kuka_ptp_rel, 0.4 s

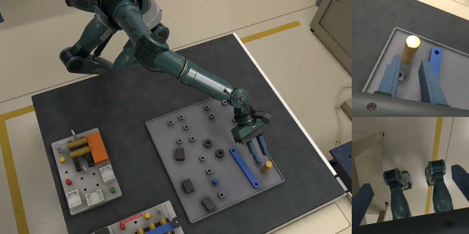R joints 105 15 -69 88 -75 114 -102, 416 -29 228, 0 0 -100, 0 -100 0, 110. L joints 134 63 84 69 113 39 -77, -2 908 70, 7 76 -64, 100 -9 -1, 26. Torso joints 159. Base. Camera 516 1039 1034, -35 -37 -86, -77 63 4

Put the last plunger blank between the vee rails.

L: PTP_REL {A1 -0.05, A2 0.54, A3 0.16, A4 -0.65, A5 -0.06, A6 -0.17, A7 0.11}
L: GRIP(36.9)
